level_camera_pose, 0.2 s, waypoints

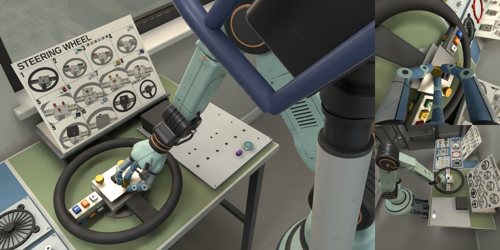R -202 737 582, -65 75 -16, -64 -41 65, 19, tips 0 -19 147, 14 8 147, -16 9 147. Base. Camera 823, -3 68 74, 100 5 0
R450684395435575484436459565019t500500500i500500500m500500500 B500500500

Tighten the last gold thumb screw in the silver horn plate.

R450684395435575484436459565005t500506498i494497497m506494497
